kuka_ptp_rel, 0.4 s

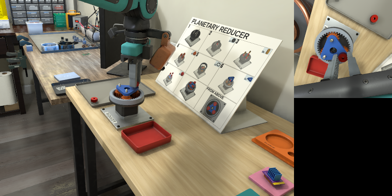R joints -30 -6 111 0 75 73, 517 264 114, 0 0 -100, 69 72 0, 21. Camera 255 -378 394, 39 81 -43, 91 -41 5

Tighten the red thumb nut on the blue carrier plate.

PTP_REL {A1 0.17, A2 0.01, A3 0.00, A4 0.37, A5 0.05, A6 47.82}
GRIP(0.0)
